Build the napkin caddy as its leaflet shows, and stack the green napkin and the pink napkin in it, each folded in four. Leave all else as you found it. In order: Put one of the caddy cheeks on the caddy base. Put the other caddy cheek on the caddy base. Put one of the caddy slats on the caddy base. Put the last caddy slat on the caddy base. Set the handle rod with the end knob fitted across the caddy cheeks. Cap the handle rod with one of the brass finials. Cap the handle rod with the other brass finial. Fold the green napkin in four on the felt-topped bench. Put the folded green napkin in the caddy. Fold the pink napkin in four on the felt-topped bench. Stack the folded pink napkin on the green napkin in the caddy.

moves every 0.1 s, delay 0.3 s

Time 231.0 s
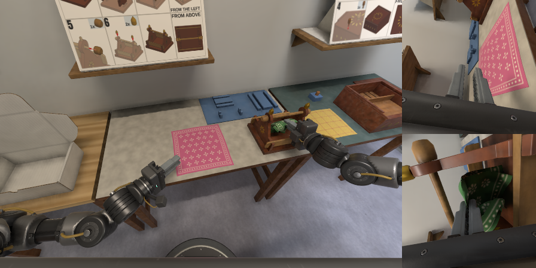C550 R592624377478530593507595471003e650568280 L480625332565510575493599492016e373615272 E500550

R502501492494500498500
R502501492494500498500
R502501493494500498500
R502501492494500499500
R502501492494500499500
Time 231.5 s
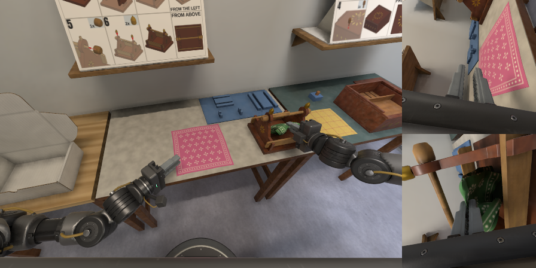C550 R593624373479539590509592462003e652563277 L480624332565510575493599492016e372615272 E500550

R502501491493500499500
R502501492493500498500
R502501493494500498500
R501501494494500499500
R501502496494500499500
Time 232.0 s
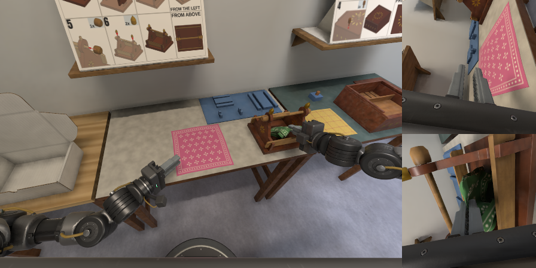C550 R594625369480549585511587453003e653560275 L480624332565510575493599492016e372615272 E500550

R500502499495500499500
R500503501495500499500
R499503502495500499500
R499503501494500498500
R499503501495500498500
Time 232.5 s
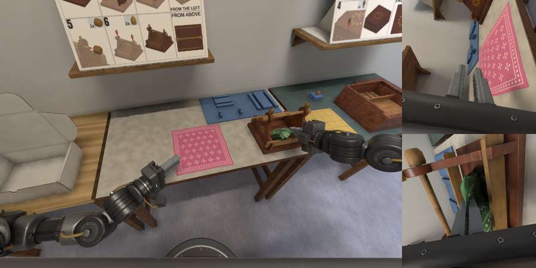C550 R594626367481557580513582444003e653557275 L480624332565511575493599492016e372615272 E500550

R500504501495500499500
R501505500494500499500
R501504500494500499500
R500504501495500498500
R499504502495500498500
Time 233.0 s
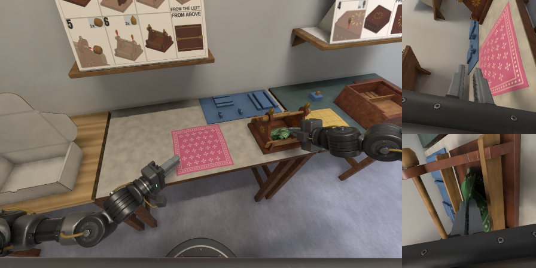C550 R594627368483564575514577438003e652555278 L480624331565511575493599492016e373615272 E500550

R499504501494500499500
R499504501494500499500
R500503501495500499500
R500502501495500498500e495492511
R500502500495500499500
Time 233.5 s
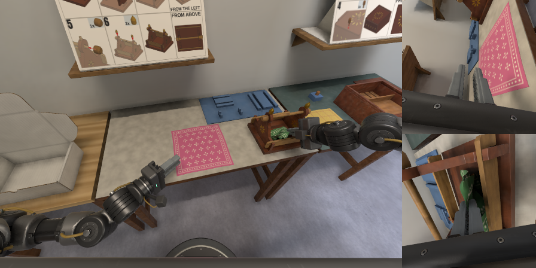C550 R594629368484571568516570431003e650553283 L480624331565511575493599492016e373615272 E500550

R499502500496500499500
R500502500
hold
hold
hold
